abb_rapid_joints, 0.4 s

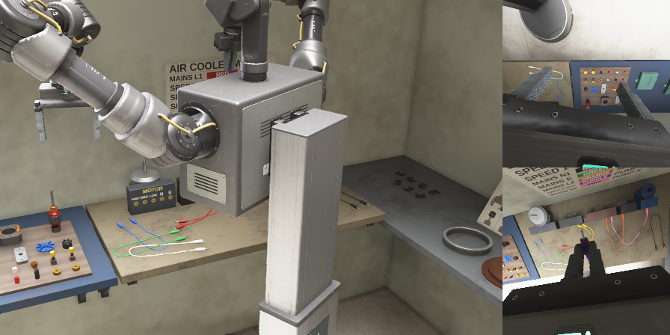R joints 152 48 -137 107 -81 24 -18, 488 -446 518, 21 -10 -97, -44 -90 0, 11. L joints 154 45 -121 134 -73 43 133, 358 303 506, 0 0 -100, 64 77 0, 110. Torso joints 864. Base. Camera -736 1063 969, 55 -74 -39, -80 -60 2
T_ROB_R: MoveAbsJ [152.5,48.3,-136.7,106.5,-80.7,23.8,-18.0], vmax, fine, tool0;
T_ROB_R: g_MoveTo 10.5;
T_ROB_L: MoveAbsJ [153.7,44.8,-121.0,133.7,-73.3,42.5,133.0], vmax, fine, tool0;
T_ROB_L: g_MoveTo 110.0;
Set_torso [863.6];
Set_base [0.0,0.0,0.0];

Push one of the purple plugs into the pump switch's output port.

T_ROB_R: MoveAbsJ [152.6,48.3,-136.6,106.7,-80.8,23.8,-17.8], vmax, fine, tool0;
T_ROB_R: g_MoveTo 7.0;
T_ROB_L: MoveAbsJ [153.8,44.8,-121.0,133.7,-73.3,42.5,133.0], vmax, fine, tool0;
Set_base [-0.1,0.0,0.0];
